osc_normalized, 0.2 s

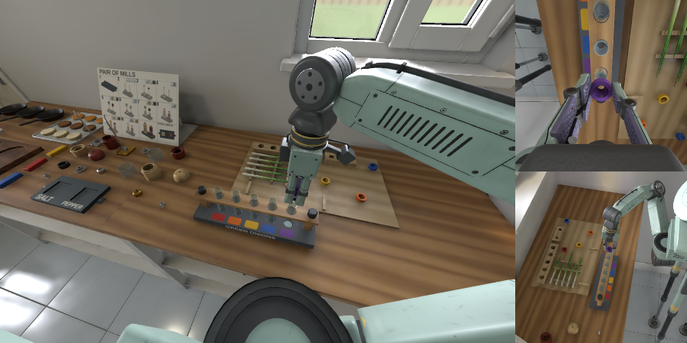R 511 -1 171, 0 0 -100, 100 0 0, 30. Base. Camera 235 20 500, 68 18 -71, 25 -97 0

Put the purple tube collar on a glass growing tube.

[-0.002, 0.005, -0.144, 0.000, 0.000, 0.000, 0.58, 0.000, 0.000, 0.000]
